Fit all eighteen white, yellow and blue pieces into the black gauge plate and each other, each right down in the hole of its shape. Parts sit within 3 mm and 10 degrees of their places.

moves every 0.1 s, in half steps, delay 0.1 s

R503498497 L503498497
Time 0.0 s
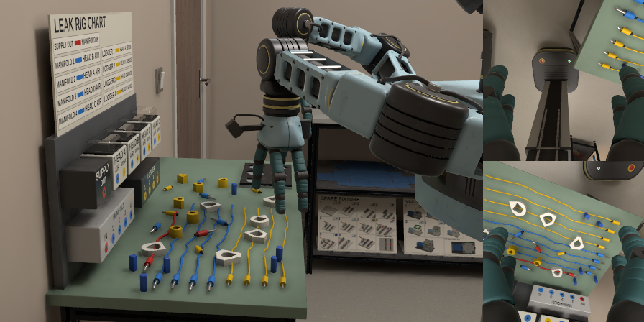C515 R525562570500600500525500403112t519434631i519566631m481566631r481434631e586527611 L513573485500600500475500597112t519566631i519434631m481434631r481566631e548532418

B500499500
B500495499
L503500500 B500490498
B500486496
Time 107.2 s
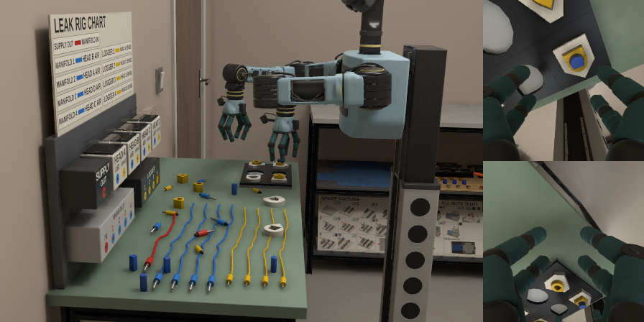C515 R495610762500600500577500564034t519475631i519525631m481525631r481475631e558560804 L536617723500600501553500585071t519543631i519457631m481458631r481542631e518554649

L448494327498448498500
L452498323498446498500
L459500322496446500500
L463500320496446500500
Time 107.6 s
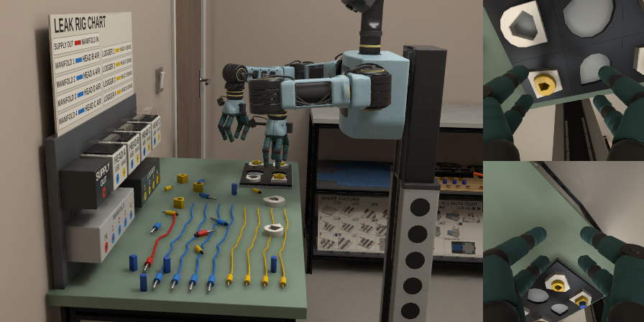C515 R495610761500600500577500564034t519475631i519525631m481525631r481475631e558560805 L527615696500600502528498596072t519544631i519456631m481456631r481544631e516553620

L467500319496446500500
L471500317498446498500
L477502317498446498500
L481502316496446498500
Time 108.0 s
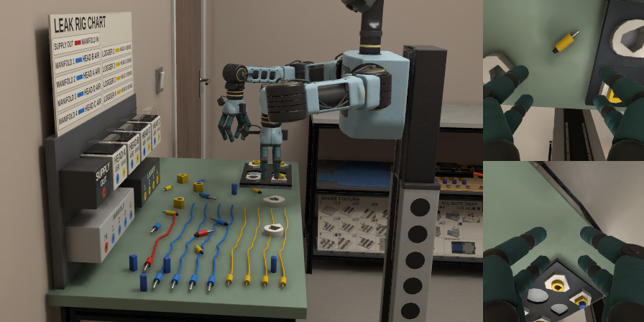C515 R495610762500600500577500564034t519475631i519525631m481525631r481475631e558560805 L521615667500600502497498600072t519544631i519456631m481456631r481544631e528552590

L485502316496446500500
L491500317496446500500
L495500317496446500500
L501502315496446500500
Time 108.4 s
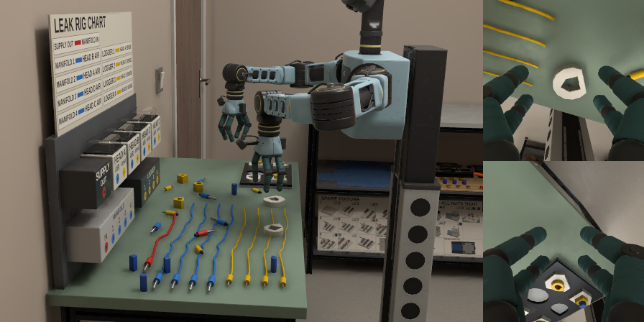C515 R495610761500600500577500564034t519475631i519525631m481525631r481475631e558560805 L518615637500600502467498594072t519544631i519456631m481456631r481544631e553551568

L505506318498446498500
L509516324498448498500
Re498502498 L511528338498452500500e605498493
L511540372496466500500
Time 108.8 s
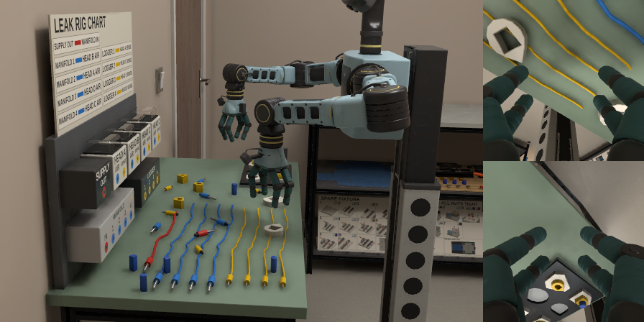C515 R495610761500600500577500564034t519475631i519525631m481525631r481475631e558560804 L518616607500600502440499580072t519544631i519456631m481456631r481544631e579549561

L509544410496480500500
L508534450
hold
hold
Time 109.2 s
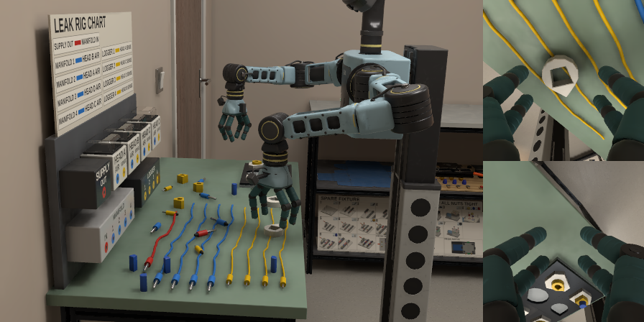C515 R495610761500600500577500564034t519475631i519525631m481525631r481475631e558561804 L519623589500600501429500570072t519544631i519456631m481456631r481544631e588549561

L502500498
hold
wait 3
L502498504
hold
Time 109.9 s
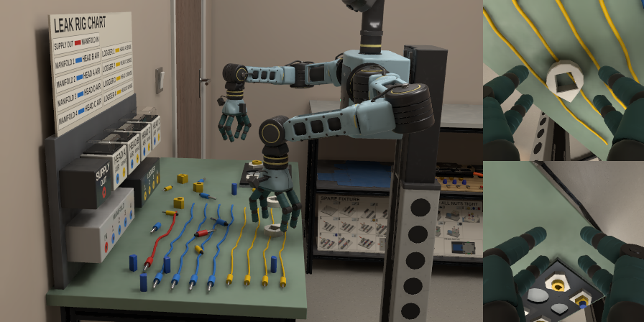C515 R495610761500600500577500564034t519475631i519525631m481525631r481475631e558561804 L519624588500600500428500570072t519544631i519456631m481456631r481544631e588549561

hold
hold
hold
L502510502t500488500i500512500m500512500r500488500
L500520502
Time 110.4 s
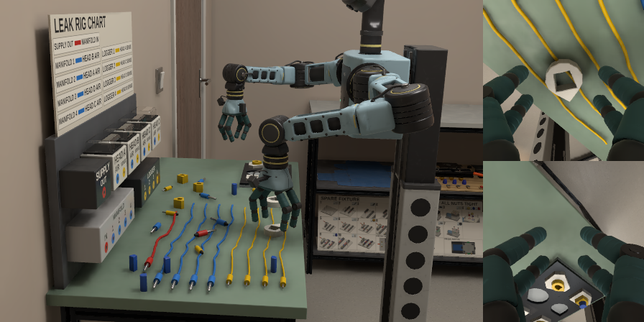C515 R495610761500600500577500564034t519475631i519525631m481525631r481475631e558561804 L519624589500600500428500570072t519544631i519456631m481456631r481544631e588549561

L500526500t500488500i500512500m500512500r500488500
L502526500t500488500i500512500m500512500r500488500
Lt500488500i500512500m500512500r500488500
L502508500500500502500t500489500i500512500m500512500r500488500
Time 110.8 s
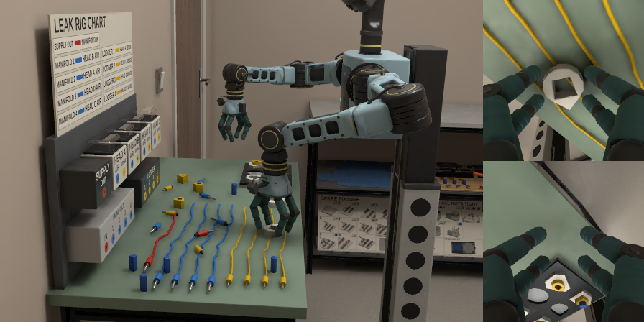C515 R495610761500600500577500564034t519475631i519525631m481525631r481475631e558561804 L519628589501600500428500570040t519527631i519471631m481471631r481528631e586549561

Lt500497499i500505499m500505499r500496499
Lt500495498i500508497m500511497r500490497
Lt500490496i500515494m500518494r500483494
Lt500488496i500518494m500520493r500480493
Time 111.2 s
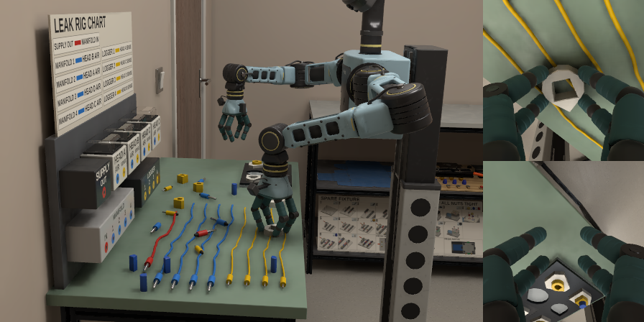C515 R495610761500600500577500564034t519475631i519525631m481525631r481475631e558561804 L519628589500600500428500570029t519522631i519477631m481475631r481524631e586549561

hold
L502494504t500493498i500511497m500514496r500486496
L501468512500502500500
L498440530500508500500
L492424572500528500500
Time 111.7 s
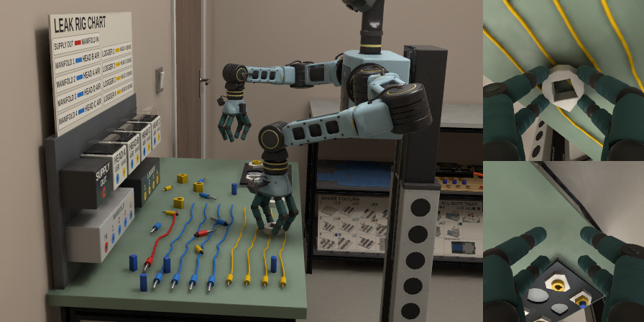C515 R495610761500600500577500564034t519475631i519525631m481525631r481475631e558561804 L519626590500600500429500570028t519521630i519478631m481476631r481524631e587549561

L486426617500552500500t499492498i500513496m500516495r500484495
L485446653500570500500t499490497i500516495m500518494r500482494
L488466674500578500500t499489496i500518494m500521493r500480493
L493484682500582500500
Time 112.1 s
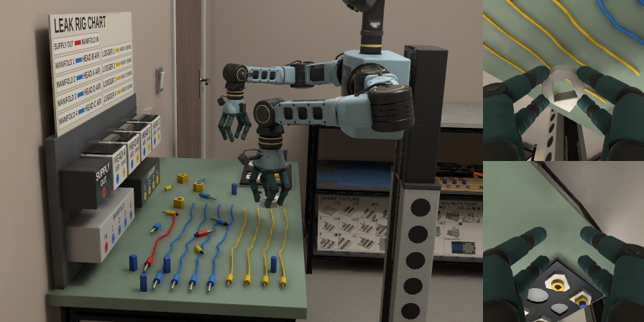C515 R495610761500600500577500564034t519475631i519525631m481525631r481475631e558561804 L516615609500600500452500588027t519521630i519478631m481476631r481523631e578549561

L501494685502582500500e334504561
R504498500 L509498685502584500500e335500581
L515498684502584500500
L521498684502584500500
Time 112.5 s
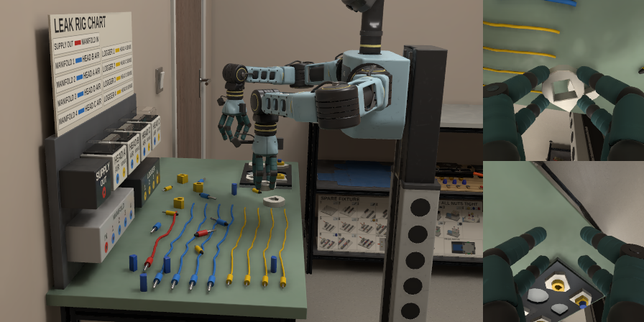C515 R495610761500600500577500564034t519475631i519525631m481525631r481475631e558561804 L515614639500600499497501600027t519521630i519478631m481476631r481523631e552550569

L525498685502584500500
L533500683502584500500
L539500684502584500500e402506668
L545502682502582500500e423502678
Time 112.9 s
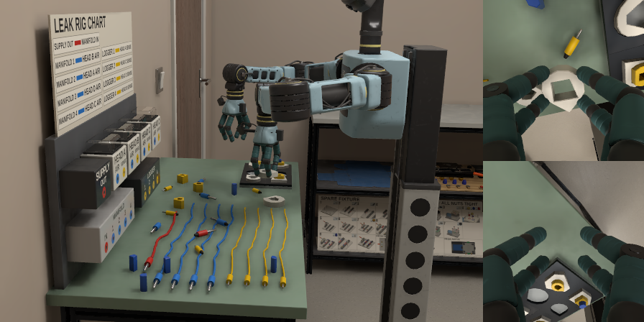C515 R495610761500600500577500564034t519475631i519525631m481525631r481475631e558561804 L519614669500600499544501590027t519521630i519478631m481476631r481523631e527551591

L551504679504582500500
L554516669504580500500
L555526655504572500500
L546540618504552500500
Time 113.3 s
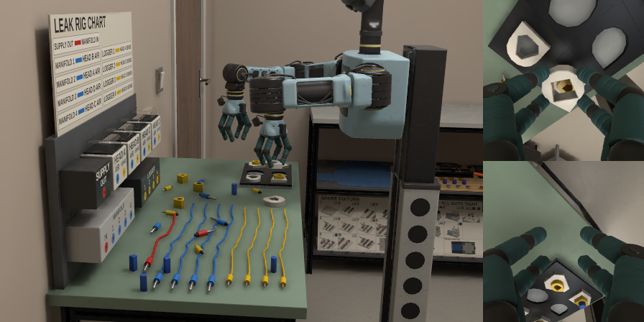C515 R495610762500600500577500564034t519475631i519525631m481525631r481475631e559561805 L526615699500600499580501560027t519521630i519478631m481476631r481523631e516552621

L533544581504532500500
L520534544
hold
hold
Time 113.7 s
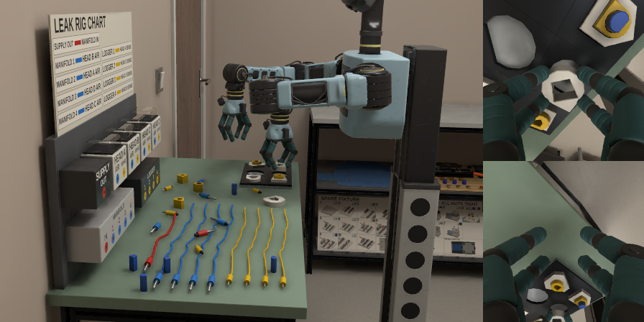C515 R495610762500600500577500564034t519475631i519525631m481525631r481475631e558561804 L531622712500600499589500545027t519521630i519478631m481476631r481523631e516556638

Lt500494499i500511497m500514496r500487496
hold
Lm500515495
Lt500493498
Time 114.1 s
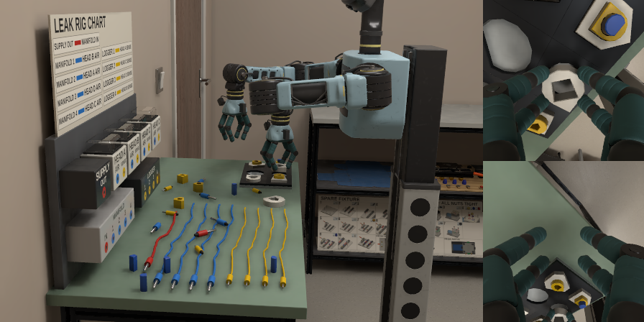C515 R495610762500600500577500564034t519475631i519525631m481525631r481475631e558561804 L531622713500600500590500544028t519522631i519478631m481476631r481524631e517556639

L500500496
L500500494
hold
hold
hold
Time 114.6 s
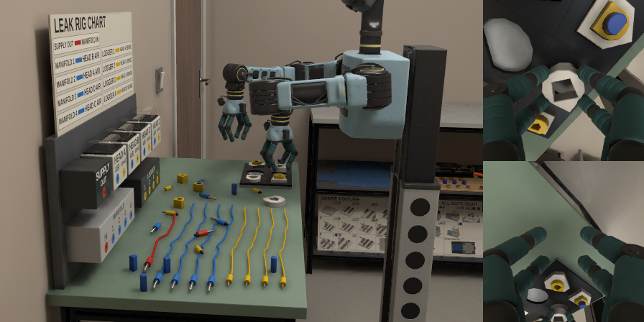C515 R495610762500600500577500564034t519475631i519525631m481525631r481475631e558561804 L531622713500600500590500544028t519522630i519478631m481476631r481524631e516556638

L502500498
L504504496
L506508497500502500500
L504510496
L504512498
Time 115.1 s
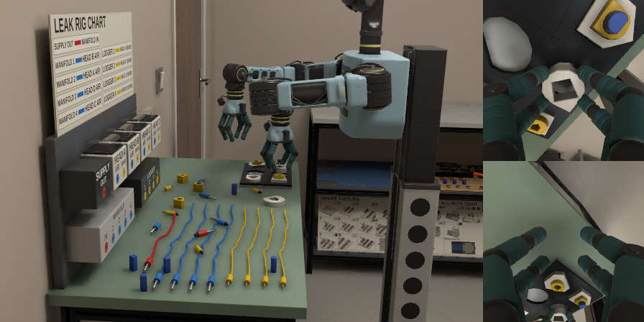C515 R495610762500600500577500564034t519475631i519525631m481525631r481475631e558561804 L531623712500600500590500544028t519522630i519478631m481476631r481524631e517557638

L502512498
L502512498
L502508498
hold
